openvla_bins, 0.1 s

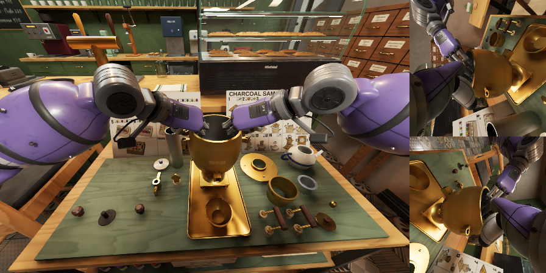R 105 -16 421, -2 26 97, -100 2 -3, 29, tips 15 23 124, 24 67 125, 6 68 125, -10 40 63. L -43 -12 417, -2 26 97, -100 2 -3, 28, tips 15 -25 124, 23 -68 125, 6 -68 125, -10 -42 62. Base. Head -8 37. Camera 479, 0 -80 -60

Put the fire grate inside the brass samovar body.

128 128 128 128 128 128 75 128 128 128 128 128 128 128 128 128 128 128 128 128 127 128 128 128 128 75 128 128 128 128 128 128 128 128 128 128 128 128 128 128 128 128 128
